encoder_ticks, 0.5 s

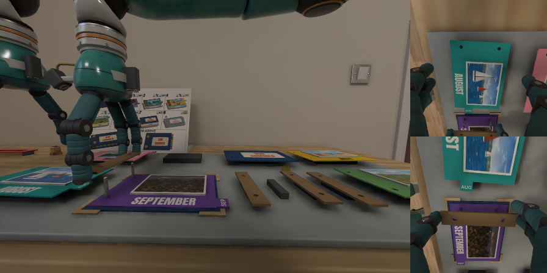R joints 131 18 -79 83 102 -87 89, 409 151 63, 2 0 -100, 100 7 2, 101, tips 0 -61 146, 12 53 148, -12 61 146. L joints 110 97 -71 123 106 -90 -132, 418 307 84, -1 0 -100, 100 -6 -1, 126, tips 0 72 145, 12 -71 146, -12 -71 147. Torso joints 381. Base. Head 1 6. Camera 187 2 118, 99 2 -10, 2 -100 0
3538,2255,1144,2998,3211,1060,3060,101,0,-61,146,12,53,148,-12,61,146,3299,3153,1240,3442,3259,1023,547,126,0,72,145,12,-71,146,-12,-71,147,381,0,0,2048,2061,2114

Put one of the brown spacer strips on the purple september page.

3529,2252,1137,3002,3202,1068,3063,87,0,-55,146,12,53,148,-12,53,147,3299,3153,1240,3442,3259,1023,547,125,0,71,146,12,-71,146,-12,-71,146,381,0,0,2048,2063,2114
